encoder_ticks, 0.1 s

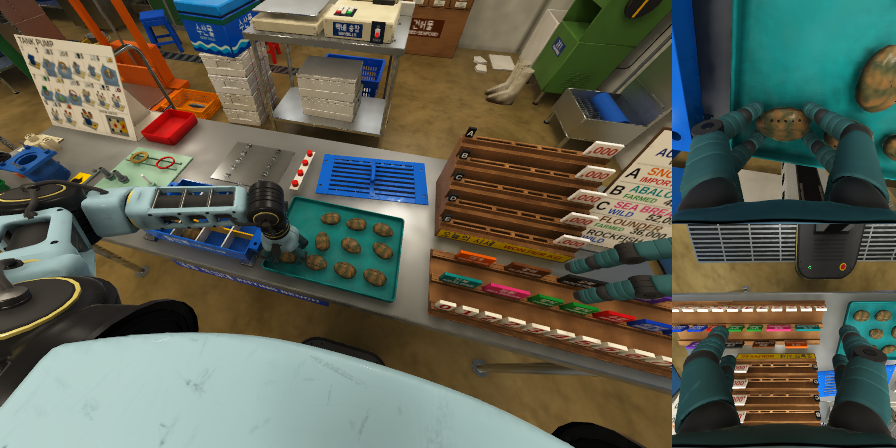R joints 109 90 -71 136 119 -115 -38, 283 -313 312, 0 0 -100, 0 100 0, 112, tips 19 -66 131, 19 66 131, -19 66 131, -19 -66 131. L joints 56 65 -83 130 -116 81 -11, 338 207 20, 0 0 -100, 22 -98 0, 39, tips 19 27 131, 19 -29 131, -19 -29 131, -19 29 131. Torso joints 686. Base. Camera 124 17 573, 52 14 -84, 25 -97 0
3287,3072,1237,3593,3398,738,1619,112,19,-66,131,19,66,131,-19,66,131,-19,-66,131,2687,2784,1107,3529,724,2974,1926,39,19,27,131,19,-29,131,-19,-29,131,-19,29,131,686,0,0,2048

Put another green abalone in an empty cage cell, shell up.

3287,3071,1237,3592,3398,738,1619,112,19,-66,131,19,66,131,-19,66,131,-19,-66,131,2687,2786,1108,3530,725,2974,1925,35,19,25,130,19,-26,130,-19,-26,130,-19,26,130,686,0,0,2048
